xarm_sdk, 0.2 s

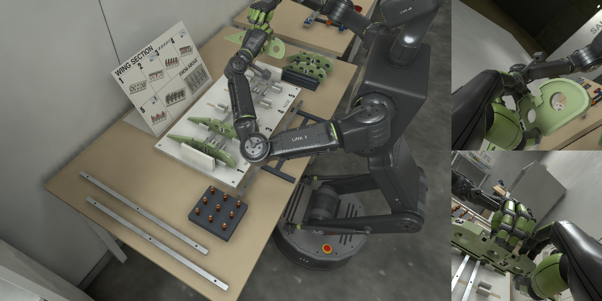R 506 -118 280, 9 56 -83, 14 81 56, 27, tips 16 26 124, 24 68 126, 6 68 125, -10 40 66, -21 39 60. L 461 -88 267, 1 -84 -54, 10 53 -84, 52, tips 15 -20 124, 23 -87 126, 6 -88 126, -10 -43 56, -22 -42 51. Base. Camera 162 886 884, 27 -56 -78, -90 -43 0
right.set_servo_cartesian([505.5, -118.1, 280.0, 145.7, -0.5, 170.4])
right.set_gripper_position(241)
right.move_thumb(15.5, 25.8, 124.4)
right.move_index(24.2, 68.1, 125.7)
right.move_middle(6.3, 67.9, 125.2)
right.move_ring(-9.8, 40.4, 66.0)
right.move_little(-21.1, 39.4, 59.6)
left.set_servo_cartesian([461.5, -88.4, 267.1, -122.5, 5.0, 177.2])
left.set_gripper_position(462)
left.move_thumb(15.5, -20.3, 124.2)
left.move_index(22.9, -87.3, 125.7)
left.move_middle(6.2, -87.6, 125.6)
left.move_ring(-10.0, -43.4, 55.6)
left.move_little(-21.8, -41.7, 50.6)
base.move(0.0, 0.0, 0.0)

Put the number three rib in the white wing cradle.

right.set_servo_cartesian([505.6, -118.2, 280.1, 145.7, -0.5, 170.4])
right.set_gripper_position(150)
right.move_thumb(14.5, 30.8, 124.4)
right.move_index(24.2, 62.1, 125.7)
right.move_middle(6.3, 62.9, 125.2)
right.move_ring(-9.8, 40.5, 66.0)
right.move_little(-20.5, 38.6, 59.0)
left.set_servo_cartesian([461.4, -88.2, 267.7, -122.4, 5.1, 177.2])
left.set_gripper_position(330)
left.move_thumb(16.5, -48.1, 116.2)
left.move_index(21.9, -74.1, 125.5)
left.move_middle(6.0, -73.6, 123.4)
left.move_ring(-10.3, -42.9, 55.6)
left.move_little(-21.2, -41.2, 51.0)
